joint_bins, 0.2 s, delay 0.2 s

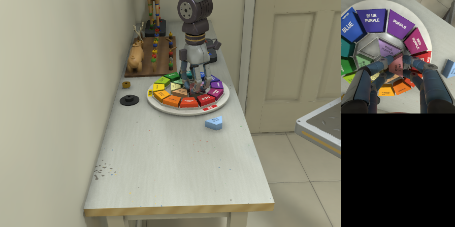R joints -11 52 103 0 25 -163, 764 107 51, 0 0 -100, -100 9 -1, 17, tips 19 -17 146, 18 16 145, -18 17 146, -18 -16 146. Torso joints 520. Base. Camera 14 685 550, 71 -45 -54, -56 -83 -5

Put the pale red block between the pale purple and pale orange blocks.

128 128 128 128 128 128 3 128 128 128 128 128 128 128 128 128 128 128 128 128 128 128 128
